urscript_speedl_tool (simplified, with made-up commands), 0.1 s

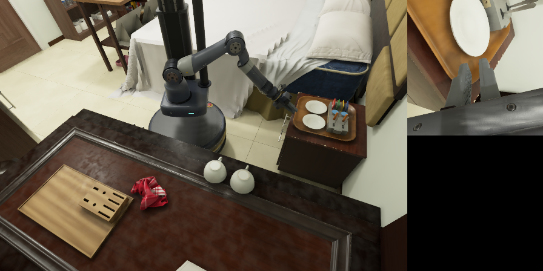R 474 908 950, 75 52 -40, 43 -85 -29, 13. Base. Camera 996, -6 75 65, 100 8 0

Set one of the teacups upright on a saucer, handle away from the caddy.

speedl(in_tool([-0.150, 0.029, -0.031, 0.13, -0.48, 0.73]), a=5)
rq_move(225)
set_base([0.000, 0.000, 0.00])
